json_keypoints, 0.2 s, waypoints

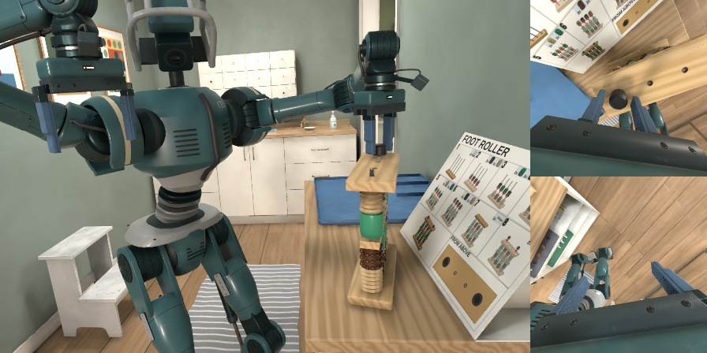R 259 -326 345, 0 0 -100, 0 -100 0, 110. L 505 173 262, 0 -1 -100, -27 -96 1, 45. Base. Camera 841 -560 408, -66 71 -25, 74 67 -7
{"right": {"points": [259.1, -325.9, 465.5, 259.2, -260.9, 345.5, 259.2, -390.9, 345.5]}, "left": {"points": [504.7, 174.3, 382.3, 496.5, 142.1, 262.5, 513.9, 204.8, 262.1]}, "base": [0.0, 0.0, 0.000]}

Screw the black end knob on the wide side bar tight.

{"right": {"points": [259.1, -326.0, 465.5, 259.2, -260.9, 345.5, 259.2, -390.9, 345.5]}}
